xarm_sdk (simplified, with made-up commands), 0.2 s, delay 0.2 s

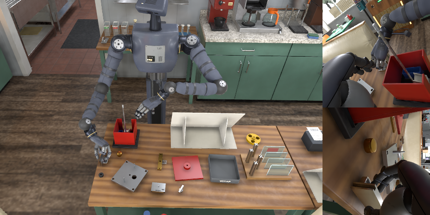R 612 -298 814, 61 -3 -79, 5 100 0, 33, tips 15 23 124, 24 72 125, 6 71 125, -10 40 65, -21 39 59. L 426 -51 1004, 6 -27 -96, -49 83 -26, 96, tips 15 12 123, 21 -106 124, 4 -106 125, -13 -107 122, -28 -104 102. Base. Camera 1528 59 2000, -76 -1 -65, -2 100 1
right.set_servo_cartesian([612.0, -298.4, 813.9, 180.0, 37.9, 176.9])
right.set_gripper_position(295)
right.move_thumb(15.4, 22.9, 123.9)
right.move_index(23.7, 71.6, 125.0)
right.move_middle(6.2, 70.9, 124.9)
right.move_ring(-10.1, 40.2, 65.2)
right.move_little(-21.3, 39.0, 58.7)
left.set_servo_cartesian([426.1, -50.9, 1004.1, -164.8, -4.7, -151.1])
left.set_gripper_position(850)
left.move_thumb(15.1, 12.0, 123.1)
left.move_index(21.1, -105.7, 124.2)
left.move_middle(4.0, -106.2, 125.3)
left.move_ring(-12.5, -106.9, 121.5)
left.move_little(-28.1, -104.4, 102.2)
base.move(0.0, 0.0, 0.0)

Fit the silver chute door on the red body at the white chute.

right.set_servo_cartesian([611.9, -299.2, 813.5, 180.0, 37.9, 176.9])
right.set_gripper_position(289)
right.move_thumb(15.0, 26.5, 124.6)
right.move_index(23.7, 68.4, 125.3)
right.move_middle(6.4, 68.7, 125.1)
right.move_ring(-9.6, 40.2, 66.4)
right.move_little(-20.6, 39.0, 59.6)
left.set_servo_cartesian([426.4, -50.9, 1004.0, -164.8, -4.7, -151.0])
